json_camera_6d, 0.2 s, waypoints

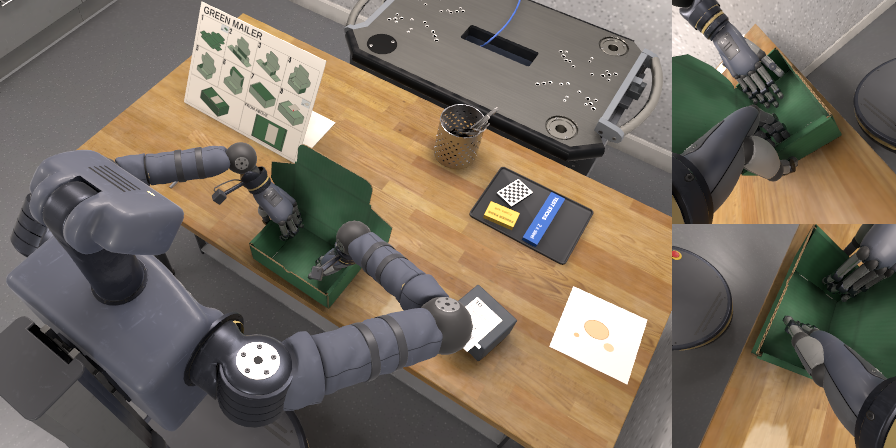R 20 150 1431, 30 75 59, -62 -32 71, 29, tips 56 104 75, 26 141 100, 4 154 102, -18 145 97, -40 123 85. L -147 17 1516, -1 54 84, -80 -51 32, 31, tips 15 -23 124, 21 -68 124, 4 -70 125, -12 -67 122, -28 -90 109. Base. Camera 2063, 0 -55 -83
{"right": {"position": [0.020, 0.150, 1.431], "rotation": [-0.722, 0.584, -0.370, -0.623, -0.319, 0.714], "gripper": 0.029, "thumb": [0.056, 0.104, 0.075], "index": [0.026, 0.141, 0.100], "middle": [0.004, 0.154, 0.102], "ring": [-0.018, 0.145, 0.097], "little": [-0.040, 0.123, 0.085]}, "left": {"position": [-0.147, 0.017, 1.516], "rotation": [-0.601, 0.668, -0.440, -0.799, -0.510, 0.317], "gripper": 0.031, "thumb": [0.015, -0.023, 0.124], "index": [0.021, -0.068, 0.124], "middle": [0.004, -0.070, 0.125], "ring": [-0.012, -0.067, 0.122], "little": [-0.028, -0.090, 0.109]}, "base": [0.000, 0.000, 0.000]}

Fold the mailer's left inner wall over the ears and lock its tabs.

{"right": {"position": [0.021, 0.157, 1.435], "rotation": [-0.722, 0.578, -0.380, -0.610, -0.273, 0.744], "gripper": 0.025, "thumb": [0.056, 0.104, 0.075], "index": [0.026, 0.144, 0.096], "middle": [0.004, 0.145, 0.110], "ring": [-0.018, 0.145, 0.097], "little": [-0.040, 0.123, 0.085]}, "left": {"position": [-0.150, 0.019, 1.524], "rotation": [-0.601, 0.667, -0.441, -0.799, -0.525, 0.294], "gripper": 0.026, "thumb": [0.015, -0.026, 0.123], "index": [0.021, -0.064, 0.124], "middle": [0.004, -0.068, 0.125], "ring": [-0.012, -0.066, 0.122], "little": [-0.028, -0.090, 0.109]}, "base": [0.000, 0.000, 0.000]}
